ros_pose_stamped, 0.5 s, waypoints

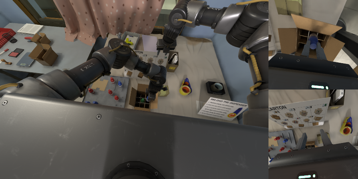R 644 -122 390, 26 0 -97, 11 -99 3, 46. L 375 -84 189, 0 0 -100, -100 1 0, 22. Base. Camera 110 8 874, 41 6 -91, 14 -99 0
right_pose: {position: {x: 0.6442, y: -0.1221, z: 0.3897}, orientation: {x: 0.990, y: 0.056, z: 0.130, w: 0.008}}
right_gripper: {position: 0.0461}
left_pose: {position: {x: 0.3747, y: -0.0837, z: 0.1892}, orientation: {x: 0.705, y: -0.710, z: -0.001, w: 0.001}}
left_gripper: {position: 0.0216}
base: {forward: 0.0000, left: 0.0000, turn_left: 0.000}

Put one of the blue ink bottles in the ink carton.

right_pose: {position: {x: 0.6441, y: -0.1217, z: 0.3899}, orientation: {x: 0.990, y: 0.056, z: 0.130, w: 0.008}}
left_pose: {position: {x: 0.3743, y: -0.0842, z: 0.1053}, orientation: {x: 0.704, y: -0.710, z: 0.000, w: 0.001}}
left_gripper: {position: 0.0000}
base: {forward: -0.0001, left: 0.0000, turn_left: 0.000}
